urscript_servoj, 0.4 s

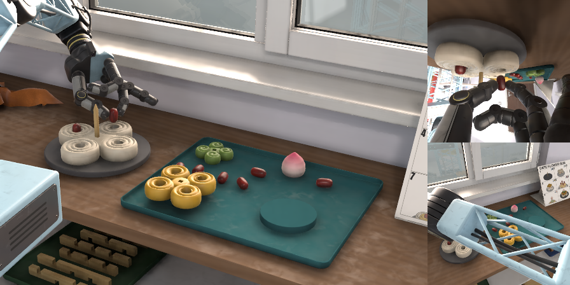R joints -28 84 -27 33 -5 111 55, 795 147 89, -51 -65 -56, 76 -65 5, 14, tips 0 -13 176, 30 124 157, 0 24 181, -30 -25 119. Torso joints 522. Camera -548 -597 716, 85 31 -42, 35 -94 2
servoj([-0.4821, 1.4693, -0.4680, 0.5767, -0.0907, 1.9372, 0.9564])
rq_move(232)
set_thumb([0.000, -0.013, 0.176])
set_index([0.030, 0.124, 0.157])
set_middle([0.000, 0.024, 0.181])
set_ring([-0.030, -0.025, 0.119])
set_torso([0.522])

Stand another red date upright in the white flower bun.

servoj([-0.4779, 1.4784, -0.4673, 0.5628, -0.0902, 1.9412, 0.9567])
rq_move(255)
set_thumb([0.000, -0.008, 0.173])
set_middle([0.000, 0.017, 0.179])
